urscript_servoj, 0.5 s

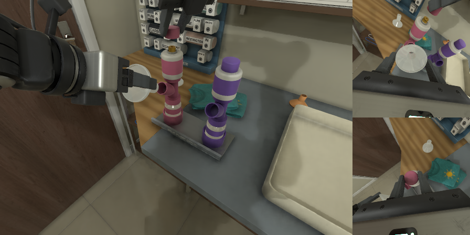R joints 119 39 -90 101 -90 81 -129, 510 -116 290, 55 14 -82, 24 -97 0, 34. L joints 118 40 -102 130 63 -44 77, 417 -12 220, 55 -61 -58, -61 -76 22, 75. Torso joints 374. Base. Head -15 43. Camera 120 -21 393, 71 -19 -68, -26 -97 0
servoj([2.0853, 0.6737, -1.5741, 1.7669, -1.5768, 1.4058, -2.2555]) # right
rq_move(177) # right
servoj([2.0553, 0.6945, -1.7812, 2.2671, 1.1055, -0.7712, 1.3520]) # left
rq_move(81) # left
set_torso([0.374])
set_base([0.000, 0.000, 0.0000])
set_head([-0.2605, 0.7517])

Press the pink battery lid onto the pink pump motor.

servoj([2.0418, 0.6947, -1.5977, 1.8224, -1.6344, 1.3633, -2.2193]) # right
rq_move(200) # right
rq_move(104) # left
set_base([0.000, 0.000, -0.0001])
